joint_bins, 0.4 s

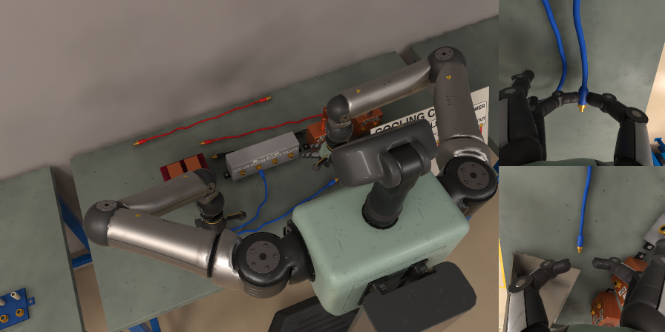R joints 95 32 -113 119 -73 -7 150, 427 -149 93, 2 -5 -100, 91 42 0, 30, tips 0 -25 129, 23 103 129, 0 22 130, -23 103 129. L joints 94 56 -124 126 -65 -17 143, 369 277 41, 1 3 -100, -97 24 0, 8, tips 0 15 129, 23 -78 145, 0 -11 131, -23 -80 145. Torso joints 829. Base. Camera -241 353 1372, 52 -17 -84, -37 -93 -4

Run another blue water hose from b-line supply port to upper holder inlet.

128 128 128 128 128 128 128 59 128 128 128 128 128 128 128 128 128 128 128 128 136 128 131 135 119 134 119 0 128 128 128 128 128 128 128 128 128 128 132 129 128 128 128 128
